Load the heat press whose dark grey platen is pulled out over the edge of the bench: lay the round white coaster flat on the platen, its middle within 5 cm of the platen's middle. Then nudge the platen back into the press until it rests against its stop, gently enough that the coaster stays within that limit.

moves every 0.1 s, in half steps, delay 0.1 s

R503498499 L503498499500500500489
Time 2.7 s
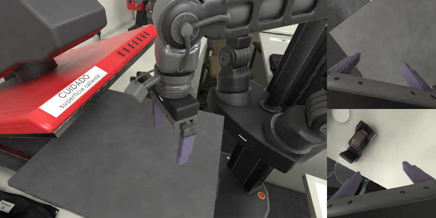C541 R492586482500600500455500589110e567506445 L507586317500600500455500589110e590513333

R495506488499496502500 L518504496501506503500
R483518470495490504500 L541514493499514506471
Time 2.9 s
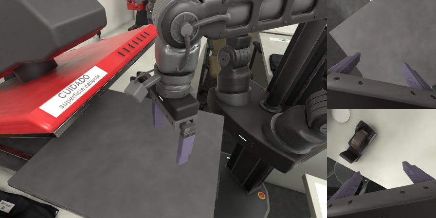C541 R492586481500600500454500589110e567506445 L507586317500600500455500589110e590513333

R471528449494482506500 L565522486499522511500
R460538436492476507500 L584526485499528513460
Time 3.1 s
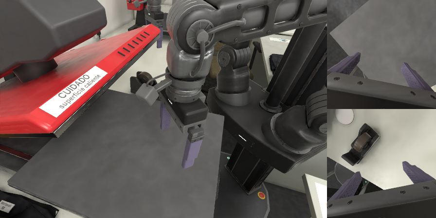C541 R489589477499600498450501586110e567506446 L512588316497600499461499592109e595511331

R453546428491474509500 L591530485498532515460
R451550424490474510500 L591534485498534515460
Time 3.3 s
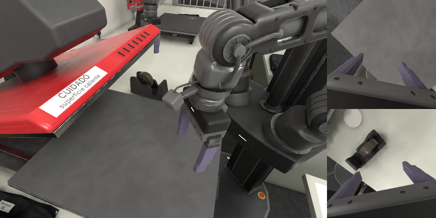C541 R484594470497600494442503581110e565507448 L522591314491600500472498596091e607508327

R452550422490472510500 L591538485499534513460
R452548422490472510500 L591536485499534513460
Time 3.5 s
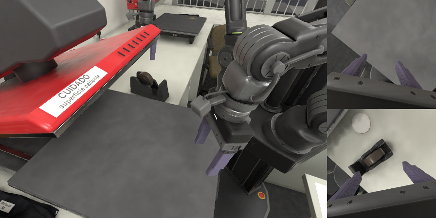C541 R478600461494599490433504575110e563509452 L532595312485599501486497599073e621508321

R454550423490474510500 L586542486499534513460
R456554427490474510500 L578554489499534513460
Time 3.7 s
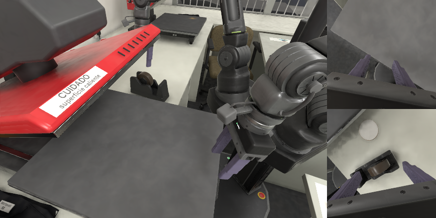C541 R472605453492599486426504567110e559511456 L541600310479598503499497600055e634510316

R460558429490474510500 L561570493498532515460
R461562430491474509500 L540584497498532515460e541524484
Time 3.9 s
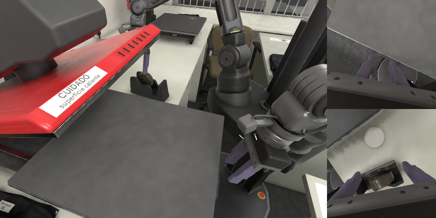C541 R468612445491598481419504559110e554514460 L549607309474596506512497599037e645514312

R462564433491476509500e445548540 L523578499499528511500e510510487
R459564434491476509500 L507558499498520508500
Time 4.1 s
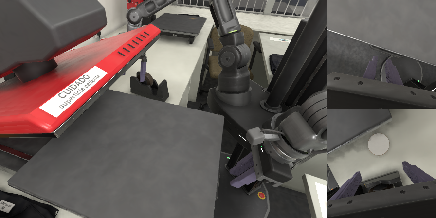C541 R463619437491597477414504550110e548518465 L553616309470595509524499597019e650517311

R462566437491476509500 L502532501500512504500
R466566437491478509500 L502512501
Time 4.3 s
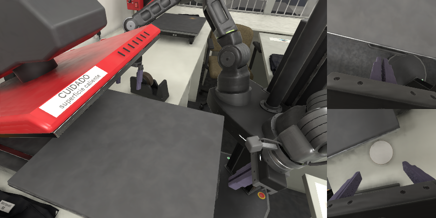C541 R459626430490596472409503542110e541525469 L553622309468594510531500595001e649517310

R473556450492482509500
R483540465493486508500 L503498499
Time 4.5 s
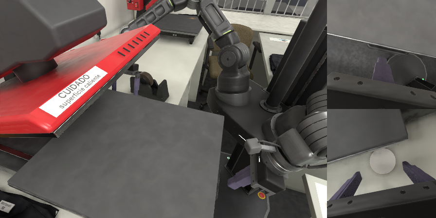C541 R455633423490594468406502534110e535531471 L553623309468594511532500595000e648517310

R494522483495492504500
R498508495
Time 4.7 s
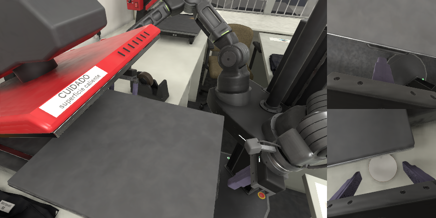C541 R453637420490593466405501530110e531535471 L553622309468594511532500595000e648517310

hold
hold
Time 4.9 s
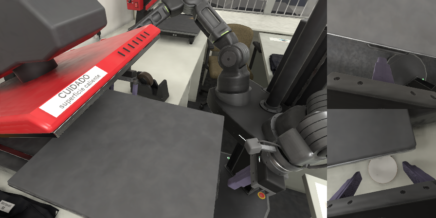C541 R453638420490593465404500529110e530536472 L553622309468594511532500595000e648517310

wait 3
R503496502 L503498502
hold
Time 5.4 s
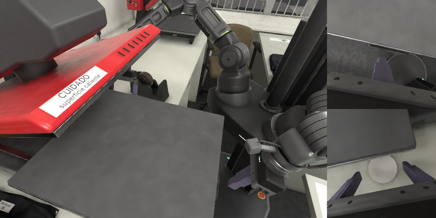C541 R453638420489593465404500529110e530536472 L553622309468594511532500595000e648517310

hold
L503500499
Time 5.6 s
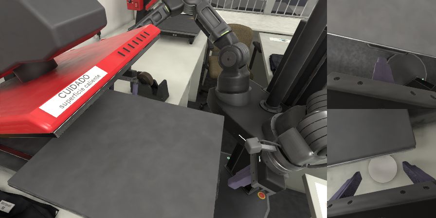C541 R453638420489593465404500530110e530536472 L553622309468594511532500595000e648517310

hold
R501502498
R498514495
R495528488
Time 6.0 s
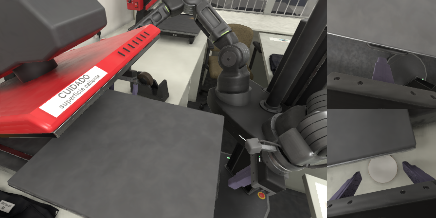C541 R453638420489593465404500529110e530536472 L553622309468594511532500595000e648517310

R494536485497500501500
R496536486
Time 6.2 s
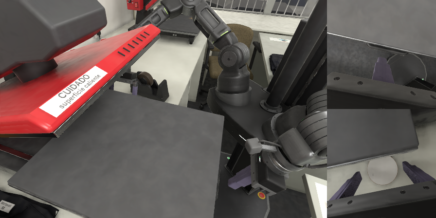C541 R452641419490593465404500530110e528538472 L553622309468594511532500595000e648517310

R499528490499500502500
R500518491
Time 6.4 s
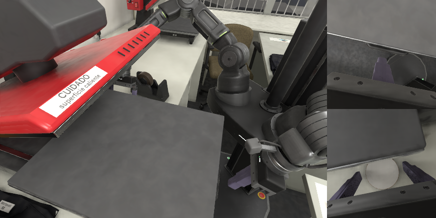C541 R452645417489593464404500529110e526541472 L553622309468594511532500595000e648517310

hold
R503500499
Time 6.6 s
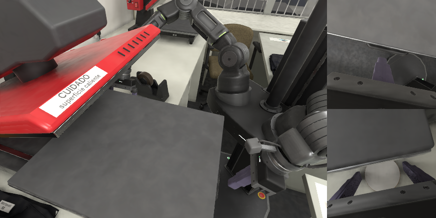C541 R451648416489593464404500529110e525542471 L553622309468594511532500595000e648517310

R504498500500500500476
hold
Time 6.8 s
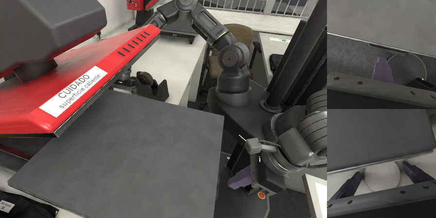C541 R451648416489593464404500529110e525542471 L553622309468594511532500595000e648517310

R502498501
hold
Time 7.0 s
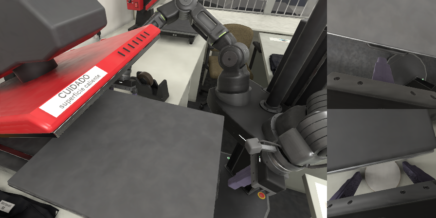C541 R452648416489593464404500529107e525542471 L553622309468594511532500595000e648517310

hold
hold
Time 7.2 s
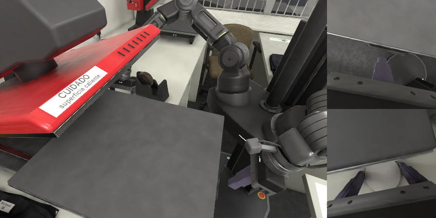C541 R452648416489593464404500529092e525542471 L553622309468594511532500595000e648517310

hold
R506484506500500500494
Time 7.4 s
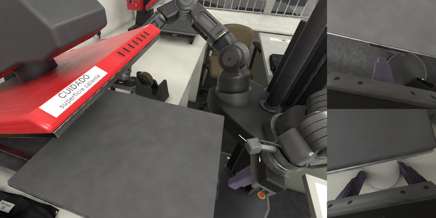C541 R452648416489593464404500529091e525542471 L553622309468594511532500595000e648517310

R512460516
R529438530500508500500
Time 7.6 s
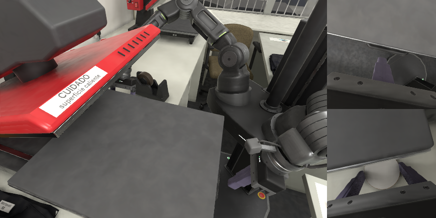C541 R452646417489593464404500529091e526541472 L553622309468594511532500595000e648517310

R550430542500520500500
R565426536500528500500
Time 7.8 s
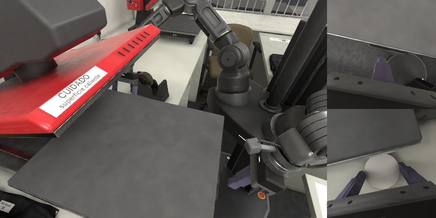C541 R456639421487593465406500534091e531536472 L553622309468594511532500595000e648517310

R570428519498530499500
R572428499498530499500
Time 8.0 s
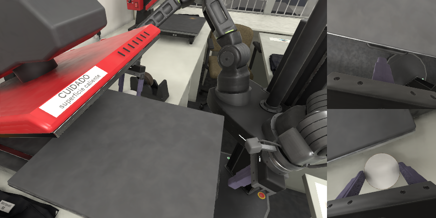C541 R463630425482593467411499545091e541526470 L553622309468594511532500595000e648517310

R573426484499530497500
R570428473499530497500
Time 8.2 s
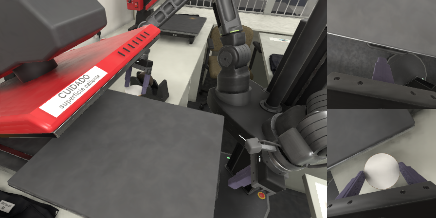C541 R471623424479593469417499555091e552516463 L553622309468594511532500595000e648517310

R565430466498532499500
R554440469498526499500
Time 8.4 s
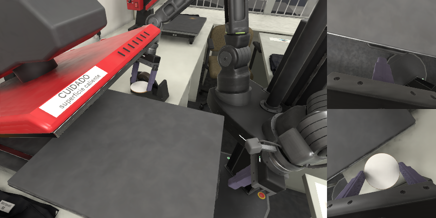C541 R478615421475593472424499565091e563508449 L553622309468594511532500595000e648517310

R540454474498518499500e569490426
R523472483498512499500e541498456
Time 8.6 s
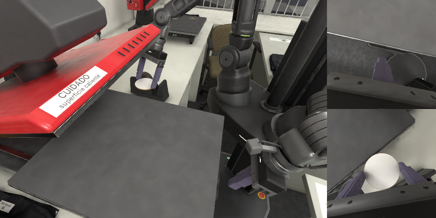C541 R484609417473593474430499571091e574505437 L553622309468594511532500595000e648517310

hold
hold
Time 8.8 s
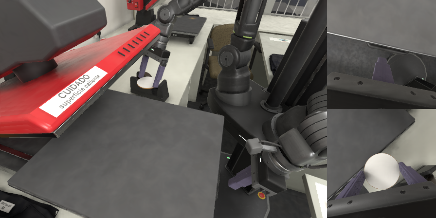C541 R486607416472593475433500574091e579504431 L553622309468594511532500595000e648516310

R499498502
hold
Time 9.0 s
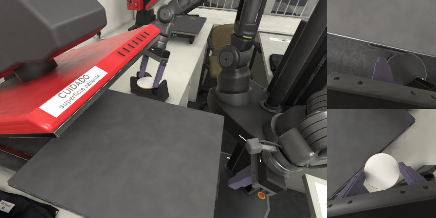C541 R486607416472593474433500574091e579504431 L553622309468594511532500595000e648517310

hold
Re501500523
Re499502543
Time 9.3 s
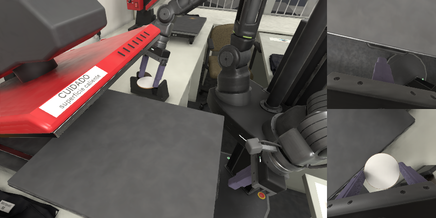C541 R486607416472593474433500574091e579504431 L553622309468594511532500595000e648517310

Re500502546
Re499504543
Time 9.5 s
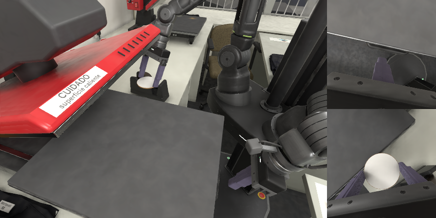C541 R486607416472593474433500574091e579504436 L553622309468594511532500595000e648517310

Re498504540
Re498504536
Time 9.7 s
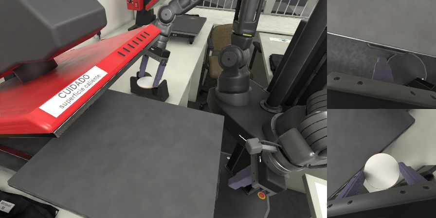C541 R486607416472593474433500574091e579505441 L553622309468594511532500595000e648517310

Re498506533
Re497506530
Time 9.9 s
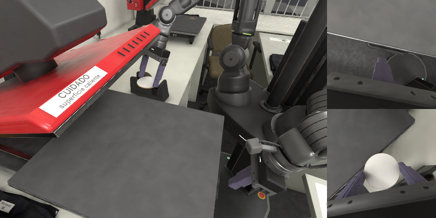C541 R485607416472593474433500574091e579505445 L553622309468594511532500595000e648517310

Re497506530
Re495506529
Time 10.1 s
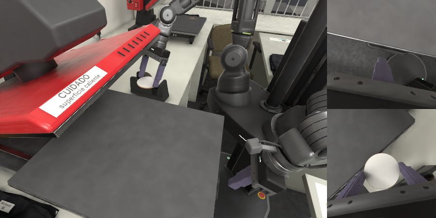C541 R486607416472593474433500574091e579506448 L553622309468594511532500595000e648517310

Re496508528
Re497508526
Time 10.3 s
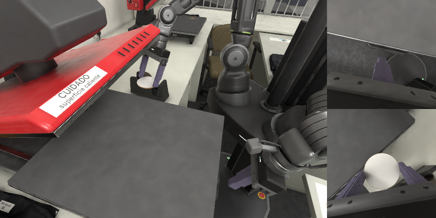C541 R485607416472593474433500574091e578507451 L553622309468594511532500595000e648517310

Re495508525
Re495508525
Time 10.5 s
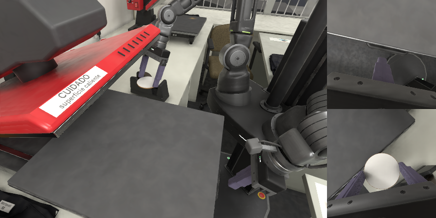C541 R486607416472593474433500574091e578507454 L553622309468594511532500595000e648517310

Re496508523
Re496508523
